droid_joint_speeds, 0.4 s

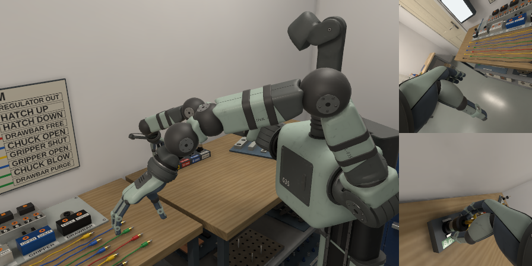R joints 114 42 -13 47 55 -40 39, 374 -706 947, 0 2 -100, -59 -81 -2, 42, tips 13 12 105, 20 66 105, 5 66 105, -8 34 55. L joints 153 1 31 91 32 -25 0, 572 72 1154, 0 0 -100, -100 0 0, 81, tips 13 10 103, 18 -89 104, 3 -89 105, -11 -90 102. Torso joints 743. Base. Camera 644 697 1579, -30 -89 -35, -94 33 -3

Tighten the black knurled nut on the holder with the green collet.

[1.21, 0.29, -0.60, 1.18, -1.01, 1.22, -1.27, 0.48, 0.000, 0.000, 0.000, 0.000, 0.000, 0.000, 0.000, 0.000, 0.000, 0.000, 0.000, 0.000, -0.01, -0.01, 0.00, -0.02, 0.00, -0.01, 0.00, 0.00, 0.000, 0.000, 0.000, 0.000, 0.000, 0.000, 0.000, 0.000, 0.000, 0.000, 0.000, 0.000, -0.001, 0.000, 0.000, 0.000]
